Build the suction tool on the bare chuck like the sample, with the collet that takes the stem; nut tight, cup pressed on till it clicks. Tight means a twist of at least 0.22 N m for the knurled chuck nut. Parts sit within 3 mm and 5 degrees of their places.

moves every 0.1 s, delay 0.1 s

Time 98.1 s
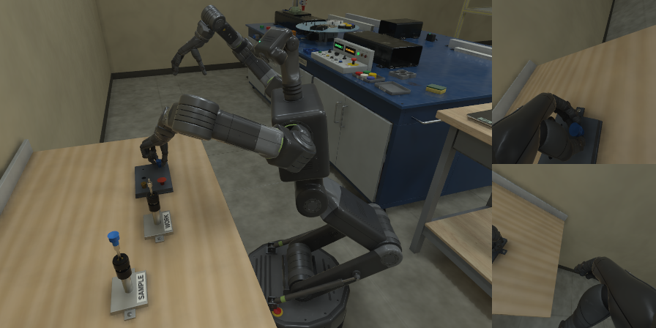C530 R443588583501600500400501506096t515488623i521606624m504606625r487607622l472604602e500583640 L417652516500600501585501447020t515471624i524436625m506436625r490460566l478461560e468574435

Lt500496500i500505500m500505500
Lt500498500i500501500m500501500
Lt500494498i499502499m500501499r500500499l501500499
L502495499t501489497i499504498m500503498r500500497l501500497
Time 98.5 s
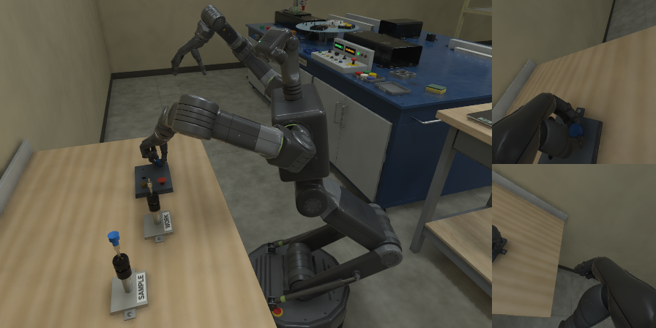C530 R443588583501600500400501506096t515488623i521606624m504606625r487607622l472604602e500583640 L417652516500600501585500448016t515470625i524439626m506439626r490460566l478461560e468574436

L501487499t501487496i499506498m500505498
L501474499t501489497r500500497l501500497e508488499
L501460498t501489497i499507498m500506498r500500497
L502449495r500500497l501500498
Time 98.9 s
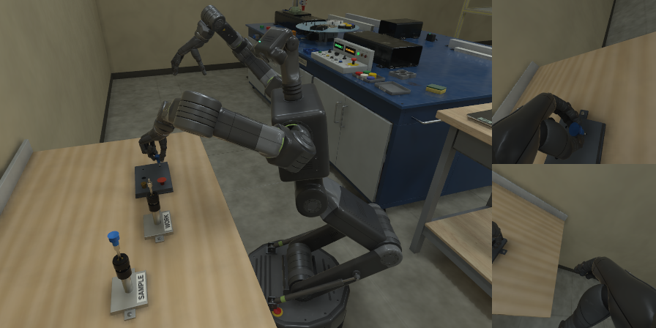C530 R443588583501600500400501506096t515488623i521606624m504606625r487607622l472604602e500583640 L417645516500600501585500448014t515468624i524439626m506439625r490460563l479461556e470572435

L502445489r500500497l500500498
L503444481e519488485
L506449473t501488497r500499497l500499498e522490480
L509456464
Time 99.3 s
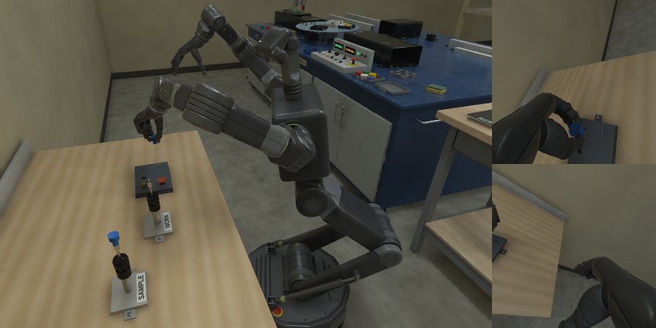C530 R443588583501600500400501506096t515488623i521606624m504606625r487607622l472604602e500582640 L418626512500600501585501448014t515468624i524440625m507439625r490461560l479461554e477567430

L511466455
L511477448r500499499l500499498
L512488443e527516461
L512495442e526523461
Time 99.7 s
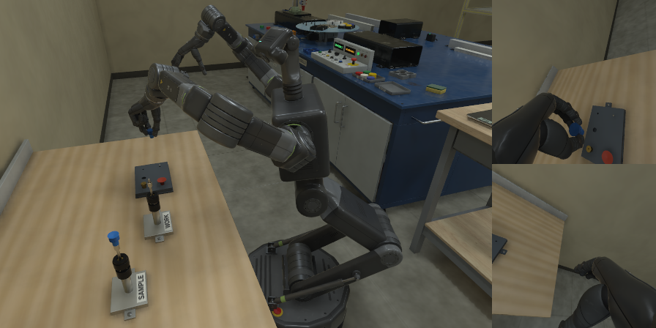C530 R443588583501600500400501506096t515488623i521606624m504606625r487607622l472604602e500583640 L422611492500600501585501448014t515468625i524440625m507439625r490459557l478459552e487568416

L513497443r499499499l500499500e524530462
L513498442
L512499443
L512499444r500498499
